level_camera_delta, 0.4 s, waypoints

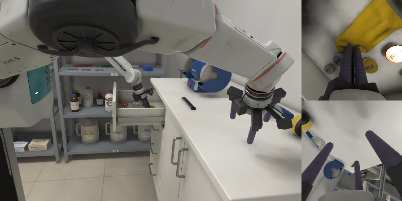R 319 264 554, 26 83 49, -23 54 -81, 95. L 5 493 1213, 41 91 6, -36 22 -91, 9. Camera 522, 2 34 94, 100 -5 0

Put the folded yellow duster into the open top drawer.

R500500500499500499500 L500500500500500500517
